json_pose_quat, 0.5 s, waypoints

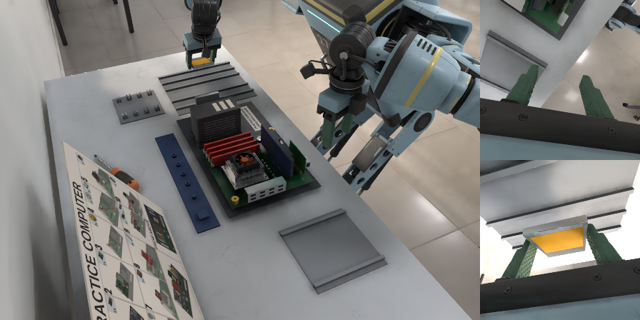R 455 -261 87, 0 -37 -93, 100 0 0, 69. L 345 348 181, 0 0 -100, -94 -35 0, 60. Base. Camera 811 910 732, -29 -69 -66, -92 40 -2
{"right": {"position": [0.455, -0.261, 0.087], "rotation": [0.134, 0.695, 0.693, -0.134], "gripper": 0.069}, "left": {"position": [0.345, 0.348, 0.181], "rotation": [0.002, 0.820, -0.572, -0.001], "gripper": 0.060}, "base": [0.000, 0.000, 0.000]}

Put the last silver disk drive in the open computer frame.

{"right": {"position": [0.483, -0.190, 0.102], "rotation": [-0.078, 0.704, 0.702, 0.077], "gripper": 0.058}, "left": {"rotation": [0.002, 0.820, -0.573, -0.001]}}
